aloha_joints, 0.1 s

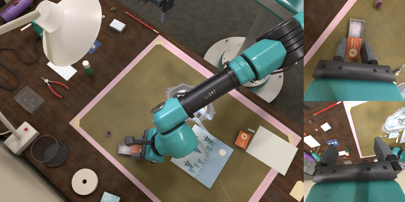R joints -12 32 99 -24 55 27, 628 -209 260, 0 0 -100, 0 100 0, 94. L joints -9 85 27 7 42 126, 926 28 27, 43 -45 -79, -79 -61 -9, 39. Camera 1017 180 899, -25 -26 -93, -71 70 0
[-0.162, 1.490, 0.464, 0.118, 0.725, 2.208, 0.41, -0.214, 0.564, 1.732, -0.420, 0.966, 0.476, 1.00]

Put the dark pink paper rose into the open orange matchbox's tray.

[-0.162, 1.489, 0.465, 0.118, 0.724, 2.208, 0.32, -0.214, 0.564, 1.732, -0.420, 0.966, 0.476, 1.00]
